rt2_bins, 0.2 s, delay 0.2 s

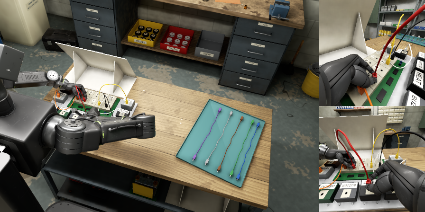R 434 -22 89, 23 63 -74, 94 -34 0, 1, tips 13 29 104, 13 48 105, 6 38 53, -8 36 47, -19 35 43. L 554 69 54, -34 -60 -73, -87 49 0, 0, tips 10 -32 104, 14 -50 106, 6 -38 53, -8 -36 47, -19 -35 43. Base. Camera -364 -618 1214, 65 17 -74, 31 -95 5

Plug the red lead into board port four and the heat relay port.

0 128 127 126 128 125 128 255 128 128 128 128 128 128 128 128 128 128 128 128 128 128 128 128 128 128 128 128 128 254 128 128 128 128 128 128 128 128 128 128 128 128 128 128 128 128 128 128
